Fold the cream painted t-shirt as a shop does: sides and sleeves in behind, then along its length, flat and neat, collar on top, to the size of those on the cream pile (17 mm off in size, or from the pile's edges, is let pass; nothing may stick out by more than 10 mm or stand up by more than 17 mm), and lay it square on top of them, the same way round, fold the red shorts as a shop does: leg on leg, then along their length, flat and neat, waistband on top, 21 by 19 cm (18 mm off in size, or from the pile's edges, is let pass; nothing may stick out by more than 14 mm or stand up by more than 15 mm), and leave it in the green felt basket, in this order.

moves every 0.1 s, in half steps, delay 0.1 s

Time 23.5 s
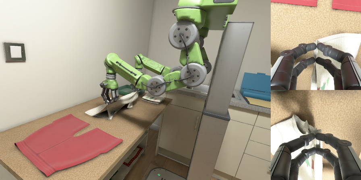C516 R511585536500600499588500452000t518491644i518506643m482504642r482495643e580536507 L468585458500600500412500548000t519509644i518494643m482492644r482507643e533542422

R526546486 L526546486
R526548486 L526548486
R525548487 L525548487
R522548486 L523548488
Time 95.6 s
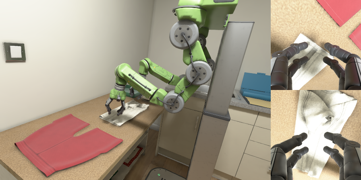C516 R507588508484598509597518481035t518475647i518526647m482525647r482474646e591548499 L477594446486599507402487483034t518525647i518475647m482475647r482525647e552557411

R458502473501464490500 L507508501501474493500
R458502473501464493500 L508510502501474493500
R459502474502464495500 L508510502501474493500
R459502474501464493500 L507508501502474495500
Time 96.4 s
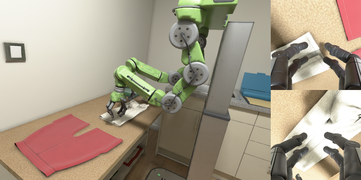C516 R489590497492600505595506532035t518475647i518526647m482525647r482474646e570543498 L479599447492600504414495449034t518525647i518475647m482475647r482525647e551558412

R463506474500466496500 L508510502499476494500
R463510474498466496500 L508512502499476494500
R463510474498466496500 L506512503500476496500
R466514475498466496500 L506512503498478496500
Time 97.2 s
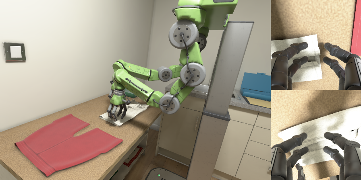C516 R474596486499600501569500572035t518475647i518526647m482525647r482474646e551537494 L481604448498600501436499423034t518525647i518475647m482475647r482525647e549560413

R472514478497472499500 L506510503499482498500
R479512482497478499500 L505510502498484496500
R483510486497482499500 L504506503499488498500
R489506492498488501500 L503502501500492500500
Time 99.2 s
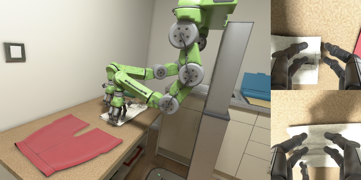C516 R467600480500600500553500585035t518475647i518526647m482525647r482474646e542533491 L482607448500600500447500415034t518525647i518475647m482475647r482525647e549561413

R478508460501500502500 L503502501
R480512459
R483514464 L504502503
R485516467 L504502503
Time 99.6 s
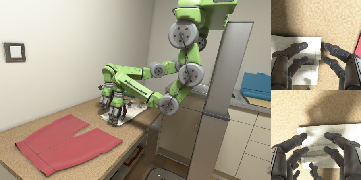C516 R462602472500600500553500585035t518475647i518526647m482525647r482474646e536530486 L482607448500600500447500415034t518525647i518475647m482475647r482525647e549561413

R488522473 L504504503
R490526478 L503506501
R494522485 L504506500
R497516490
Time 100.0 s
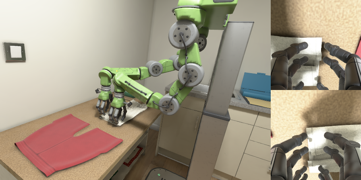C516 R459607466500600500553500585035t518475647i518526647m482525647r482474646e532528483 L482608449500600500447500415034t518525647i518475647m482475647r482525647e549561413

L503500501
hold
hold
R503498501500500500500
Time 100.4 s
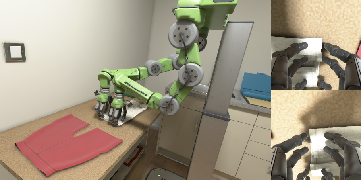C516 R458609465500600500553500585035t518475647i518526647m482525647r482474646e532528483 L482609449500600500447500415034t518525647i518475647m482475647r482525647e549561413

hold
hold
R503500501 L503500501
R504506503502500499500 L503506501
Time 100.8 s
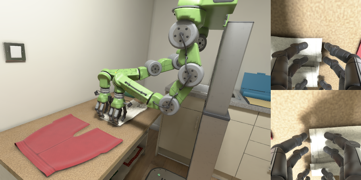C516 R458609465500600500553500585035t518475647i518526647m482525647r482474646e531528483 L482609449500600500447500415034t518525647i518475647m482475647r482525647e549561413

R504512503504500498500 L503510501502500499500
R503514501504500498500 L503514501504500498500
R504514500504500498500 L502514499505500497500
R504516500504500500500 L502514499505500497500
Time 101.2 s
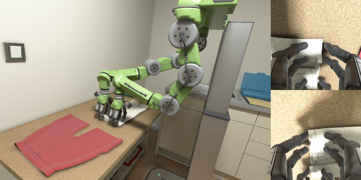C516 R458612465502600502553497585035t518475647i518526647m482525647r482474646e529526482 L483611449501600502447502415034t518525647i518475647m482475647r482525647e549562413

R505516502504500500500 L500512500504500500500
R504512503 L503512501
R505512502502500499500 L503510501
R504510503m500501500 L503508501
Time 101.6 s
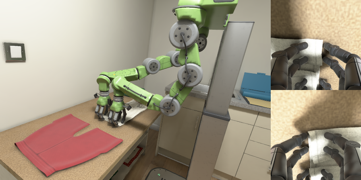C516 R459613465502600505553495585035t518475647i518526647m482525646r482474646e527524481 L482613449502600504447505415034t518525647i518475647m482475646r482525647e550562413

R503508501 Li500499500
hold
Rm500501501r500500501 L503506501m500499501
hold
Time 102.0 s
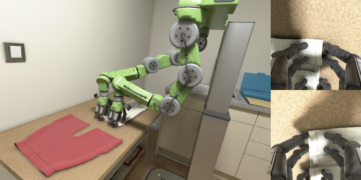C516 R459613465502600505553494585035t518475647i518526647m482525646r482475646e526523480 L482613449502600504447505415034t518526647i518475646m482475646r482525647e550562413

Rt500502500i500498500m500499501r500502501 L503504501t500498500i500501500m500501500r500499500
R506508503t500505499i500493498m500494499r500506499 Lt500492498i500510497m500510497r500489497
R507508505t500512497i500483495m500484496r500516495 L504506503t500484495i500521493m500521493r500478492
R508508507t500517494i500474491m500475491r500525491 L505504504t500479492i500529488m500530488r500471488
Rt500519492i500472488m500471488r500527488 L505502504t500483493i500524490m500526490r500477490
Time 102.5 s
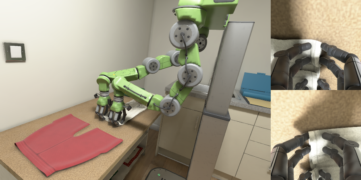C516 R459614466503600505553494585010t518486644i518513643m482515643r482488643e527524481 L483614449502600504447505415003t518511642i518492641m482490641r482508641e550562413

R504504503t500514495i500480492m500478491r500519492 L506502503t500490497i500513496m500516495r500486495
R504502503t500509497i500488496m500487495r500513495 L505504502t500492498i500510497m500513496r500488496
R506504503i500489497m500488496r500512496 L506506503i500510497
R507506505t500511496i500486495m500485494r500515494 Lt500490497i500511496m500514495r500486495
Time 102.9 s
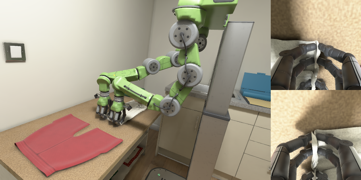C516 R459614466502600505553494585001t518489643i518507642m482509642r482492642e528525481 L483614450501600504447504415000t518510643i518494641m482492642r482508642e550562412

R507508508t500513495i500485493m500483493r500517493 L507506505m500513495
R508508507t500514494i500484492m500482492r500518492 L507506505t500488495i500514494m500516493r500483493
R508508507t500515493i500482491m500481491r500520490 L507508505t500485493i500518491m500519490r500479490
R509508509t500516493m500480491 L507508505
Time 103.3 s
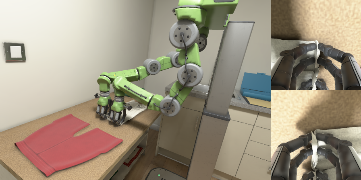C516 R459614466502600505553495585001t518490644i518506642m482508643r482491643e529526482 L483614450501600504447504415000t518510644i518494642m482493643r482508643e550562412

R510508510r500521490 Li500518491m500520490r500478490
Ri500481491m500480490 L509506504
R510510510t500516492i500480490r500522489 L510506506t500484493
R510510510m500480489 L508508507t500484492i500519490r500478489
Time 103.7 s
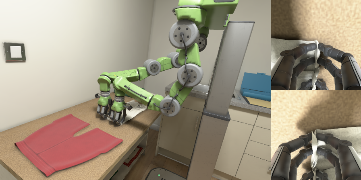C516 R460614467502600505553495585001t518490645i518506643m482507643r482491643e530527482 L484614451501600504447504415000t518510645i518494643m482493643r482508643e550562412

R510508510 L508508507501500497500m500521489
R510508510 Lr500477489
R509510509 L506506503
L506506503499500498500
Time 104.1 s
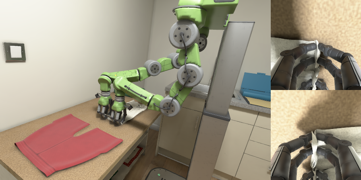C516 R460614468502600505553495585001t518490645i518506643m482507643r482491643e530528483 L484614452502600505447505415000t518510645i518494643m482493643r482508643e550562412

hold
Lt500484492
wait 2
R509506509 L506502503
R511500512500500500500 L510496506
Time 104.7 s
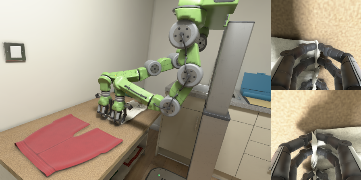C516 R460614468502600505553495585001t518490645i518506643m482507643r482491643e530528483 L484614452502600505448505415000t518510645i518494643m482493643r482508643e550562413

R513488516498500501500 L512486509501500497500
R517474518496500502500 L512474514503500496500i500520490
R519462522495500503500t500517492 L515462519503502496500m500522488
R520456524494500501500 L519456522503502496500t500483492
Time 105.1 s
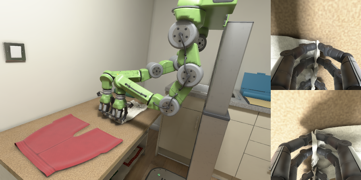C516 R462611471501600503553497585000t518490645i518506643m482508643r482491643e535531485 L486610454503600506448507415000t518510645i518494643m482492644r482507644e550562413

R519452526492500502500m500479489r500523489 L520454524i500520489m500523488r500477488
R520452528492500502500i500479489 L518456524502500499500
R521454530493500504500r500523488 L518456529502500499500i500521489
R522456532493500504500t500517491m500478488 L519458531r500477487
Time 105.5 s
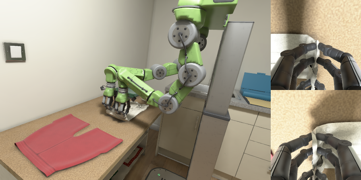C516 R466600477498600497553504585000t518490645i518506643m482508644r482492644e543535491 L490600460504600507447509416000t518510645i518494643m482492644r482507644e548559414

R523458533492500502500 L521458530m500524487
R523460533492500502500 L522460532t500482491
R523460533491500505500 L522460532
R523462533491500505500 L522464532
